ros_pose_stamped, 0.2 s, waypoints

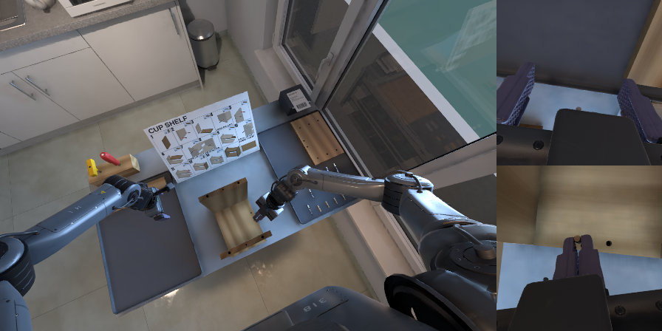R 272 -93 54, -15 55 -82, 96 27 0, 6. L 469 249 87, 0 -1 -100, 100 -1 0, 94. Base. Camera 209 -21 965, 30 -13 -94, -40 -92 0
right_pose: {position: {x: 0.2721, y: -0.0926, z: 0.0543}, orientation: {x: -0.577, y: -0.760, z: -0.181, w: 0.238}}
right_gripper: {position: 0.0062}
left_pose: {position: {x: 0.4689, y: 0.2490, z: 0.0866}, orientation: {x: 0.711, y: 0.703, z: -0.002, w: 0.004}}
left_gripper: {position: 0.0940}
base: {forward: 0.0000, left: 0.0000, turn_left: 0.000}

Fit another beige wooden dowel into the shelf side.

right_pose: {position: {x: 0.2717, y: -0.0925, z: 0.0480}, orientation: {x: -0.577, y: -0.759, z: -0.185, w: 0.239}}
right_gripper: {position: 0.0036}
left_pose: {position: {x: 0.4690, y: 0.2491, z: 0.0866}, orientation: {x: 0.711, y: 0.703, z: -0.002, w: 0.004}}
base: {forward: -0.0002, left: -0.0001, turn_left: 0.000}
